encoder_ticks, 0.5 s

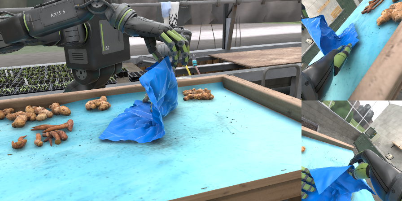R joints 98 76 -84 100 82 -50 15, 554 -376 1061, 29 7 -95, 93 21 30, 15, tips 22 45 122, 22 59 123, 4 91 125, -12 96 121, -25 78 108. L joints 79 -3 -92 77 68 -42 14, 452 -232 872, 6 -14 -99, -32 93 -15, 30, tips 55 -104 74, 26 -142 98, 4 -155 100, -18 -144 99, -39 -123 85. Torso joints 377. Camera 843 -971 1181, -48 82 -31, 87 49 -5
3162,2917,1091,3188,2977,1482,2222,15,22,45,122,22,59,123,4,91,125,-12,96,121,-25,78,108,2943,2017,1007,2923,2827,1574,2208,30,55,-104,74,26,-142,98,4,-155,100,-18,-144,99,-39,-123,85,377

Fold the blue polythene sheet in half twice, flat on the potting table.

3163,2730,1062,2955,3026,1405,2145,0,23,50,120,21,54,121,4,90,125,-12,96,121,-24,79,108,2945,2014,1006,2920,2832,1569,2207,29,55,-103,75,26,-142,99,4,-154,102,-18,-143,100,-39,-122,86,376
